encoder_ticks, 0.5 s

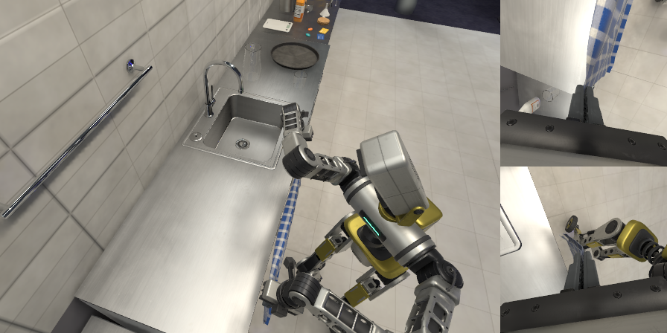R joints 126 -4 79 126 30 85 17, 94 -415 191, -28 28 -92, -65 65 40, 3. L joints 107 24 -87 82 -82 83 -76, 528 44 197, 26 -22 -94, -66 67 -34, 3. Torso joints 403. Camera 699 195 1096, -31 -54 -78, -89 46 3
3486,2008,2952,3476,2394,3016,2239,3,3265,2319,1060,2982,1111,2992,1189,3,403

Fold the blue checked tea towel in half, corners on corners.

3424,2087,3056,3348,2510,3027,2316,5,3201,2209,1041,2842,1050,2892,1153,5,403
